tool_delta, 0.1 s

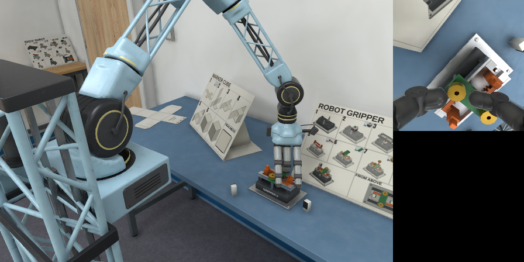R 269 622 939, 0 100 -3, -14 -3 -99, 26, tips 0 -26 158, 30 120 161, 0 23 160, -30 122 159. Base. Camera 717, -3 44 90, 100 6 0

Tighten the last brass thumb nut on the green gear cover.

R500500499500502449499t500500500i500504497m500500500r500503498 B500500500
